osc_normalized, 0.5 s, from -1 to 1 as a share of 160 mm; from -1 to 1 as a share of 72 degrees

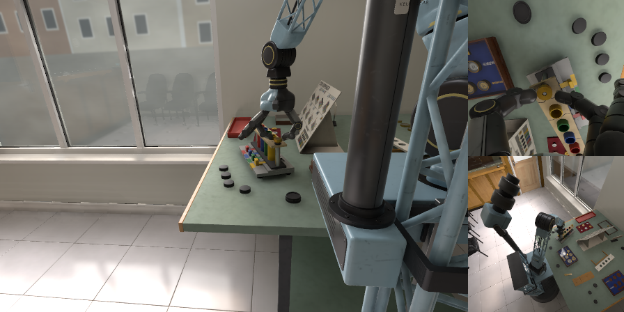R 487 304 143, 0 0 -100, 16 99 0, 30, tips 0 -28 158, 30 123 158, 0 26 160, -30 117 164. Base. Camera -404 337 441, 92 13 -38, 12 -99 -5

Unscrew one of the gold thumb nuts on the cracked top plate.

[0.001, -0.005, 0.000, 0.001, 0.000, -0.187, 0.60, 0.000, 0.000, 0.000, 0.000, 0.007, -0.002, 0.000, 0.000, 0.000, 0.000, 0.018, -0.010, 0.000, 0.000, 0.000]
